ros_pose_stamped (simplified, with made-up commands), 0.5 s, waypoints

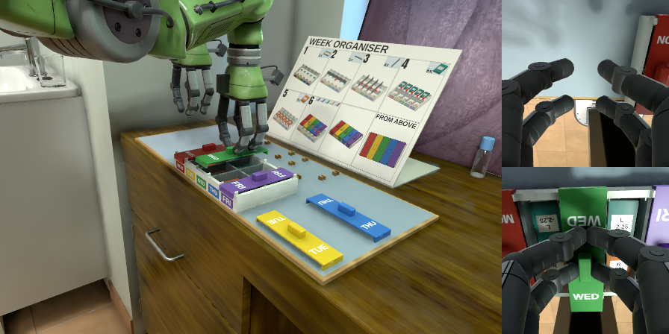R 465 -15 81, 0 0 -100, 0 -100 0, 0, tips 18 -5 146, 18 8 146, -18 12 146, -18 -13 146. L 461 171 114, 0 0 -100, 0 -100 0, 19, tips 18 18 147, 18 -18 147, -18 -18 147, -18 18 147. Base. Camera 81 -541 309, 57 73 -39, 80 -60 4
right_pose: {position: {x: 0.4650, y: -0.0150, z: 0.0810}, orientation: {x: -1.000, y: 0.001, z: -0.001, w: 0.002}}
right_gripper: {position: 0.0000}
right_thumb: {thumb_x: 0.0184, thumb_y: -0.0051, thumb_z: 0.1460}
right_index: {index_x: 0.0184, index_y: 0.0079, index_z: 0.1460}
right_middle: {middle_x: -0.0184, middle_y: 0.0115, middle_z: 0.1461}
right_ring: {ring_x: -0.0184, ring_y: -0.0130, ring_z: 0.1464}
left_pose: {position: {x: 0.4607, y: 0.1711, z: 0.1137}, orientation: {x: 1.000, y: 0.000, z: -0.001, w: 0.002}}
left_gripper: {position: 0.0194}
left_thumb: {thumb_x: 0.0184, thumb_y: 0.0176, thumb_z: 0.1469}
left_index: {index_x: 0.0184, index_y: -0.0178, index_z: 0.1468}
left_middle: {middle_x: -0.0184, middle_y: -0.0179, middle_z: 0.1467}
left_ring: {ring_x: -0.0184, ring_y: 0.0180, ring_z: 0.1466}
base: {forward: 0.0000, left: 0.0000, turn_left: 0.000}

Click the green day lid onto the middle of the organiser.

right_pose: {position: {x: 0.4622, y: -0.0154, z: 0.0630}, orientation: {x: -1.000, y: -0.001, z: -0.001, w: 0.002}}
right_gripper: {position: 0.0009}
right_thumb: {thumb_x: 0.0184, thumb_y: -0.0019, thumb_z: 0.1444}
right_index: {index_x: 0.0184, index_y: 0.0044, index_z: 0.1446}
right_middle: {middle_x: -0.0184, middle_y: 0.0066, middle_z: 0.1444}
right_ring: {ring_x: -0.0184, ring_y: -0.0070, ring_z: 0.1438}
left_pose: {position: {x: 0.4604, y: 0.1715, z: 0.1132}, orientation: {x: 1.000, y: 0.000, z: -0.001, w: 0.002}}
left_gripper: {position: 0.0198}
left_index: {index_x: 0.0184, index_y: -0.0183, index_z: 0.1470}
left_middle: {middle_x: -0.0184, middle_y: -0.0184, middle_z: 0.1468}
left_ring: {ring_x: -0.0184, ring_y: 0.0178, ring_z: 0.1467}
base: {forward: -0.0004, left: 0.0003, turn_left: 0.000}
